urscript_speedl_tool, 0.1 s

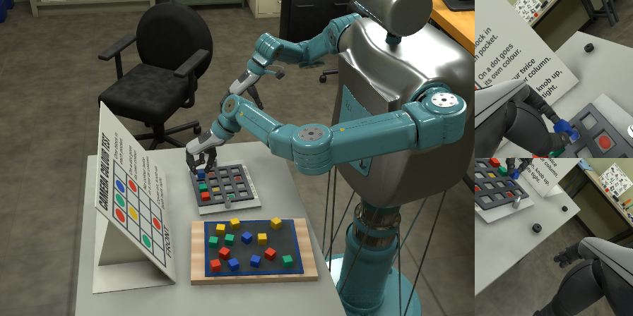R 35 946 1514, 10 99 3, -95 11 -30, 96, tips 15 -12 123, 21 106 124, 4 106 125. L -87 963 1227, 1 100 0, 98 0 22, 7, tips 15 -31 124, 16 -61 125, 7 -45 62. Base. Camera 1024, 1 60 80, 100 -2 0

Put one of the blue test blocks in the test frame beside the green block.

speedl(in_tool([0.000, 0.000, 0.000, 0.00, 0.00, 0.00]), a=5) # right
rq_move(0) # right
set_thumb([0.000, 0.000, 0.000]) # right
set_index([0.000, 0.000, 0.000]) # right
set_middle([0.000, 0.000, 0.000]) # right
speedl(in_tool([0.000, 0.000, 0.000, 0.00, 0.00, 0.00]), a=5) # left
rq_move(255) # left
set_thumb([0.000, 0.000, 0.000]) # left
set_index([0.000, 0.000, 0.000]) # left
set_middle([0.000, 0.000, 0.000]) # left
set_base([0.000, 0.000, 0.00])
